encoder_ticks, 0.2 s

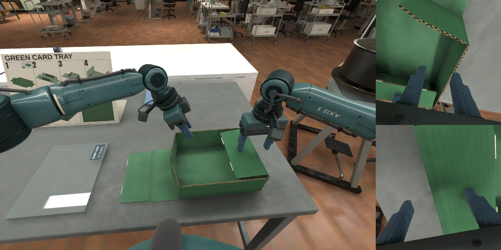R joints 69 53 -68 108 -101 98 -130, 441 -248 94, 0 0 -100, -1 100 0, 76. L joints 86 16 -89 78 99 -66 -30, 512 -49 116, 1 -43 -90, 100 1 0, 36. Torso joints 376. Base. Head -6 41. Camera 113 -8 491, 75 -7 -66, -10 -100 0
2829,2655,1273,3272,901,3162,574,76,3029,2232,1032,2938,3175,1294,1707,36,376,0,0,2048,1983,2518

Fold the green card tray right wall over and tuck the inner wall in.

2827,2655,1272,3271,899,3162,574,76,3011,2198,1033,2859,3175,1288,1661,36,375,0,0,2048,1983,2518
